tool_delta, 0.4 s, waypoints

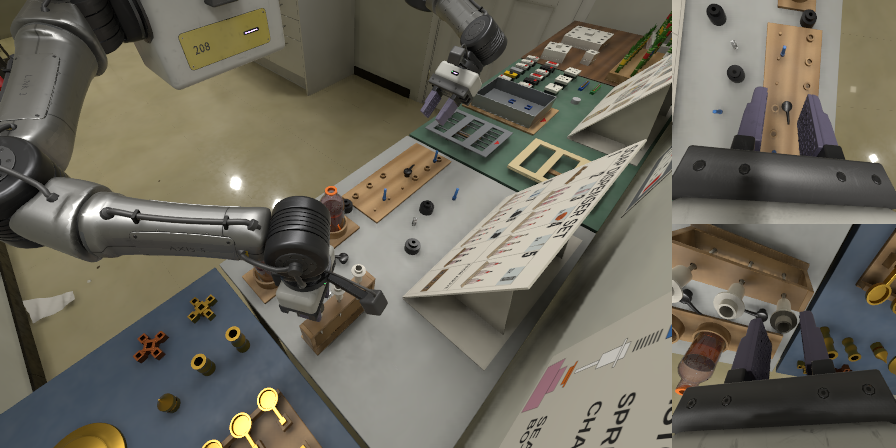R -52 458 210, 0 100 0, -28 0 -96, 31. L 216 402 644, -54 71 -45, -64 0 77, 32. Base. Camera 608, -3 78 63, 100 3 0

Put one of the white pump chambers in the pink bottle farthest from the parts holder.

R500500506500499500495 L500499500500500500500 B500500500
